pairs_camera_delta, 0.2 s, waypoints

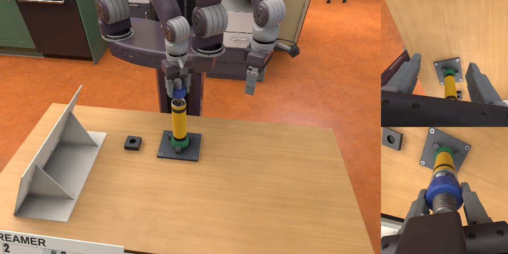R -43 -128 955, -1 70 71, 90 -31 31, 53. L 203 -138 861, 0 70 71, -50 62 -61, 74. Base. Camera 893, 1 -70 -71

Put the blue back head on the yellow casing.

R: position x=+1 y=+5 z=+5 grip=-10 | L: position x=-1 y=+0 z=+0 rotation rx=+0.3 ry=-0.4 rz=+0.6 | base forward=+1 left=+0 turn_left=+0.0
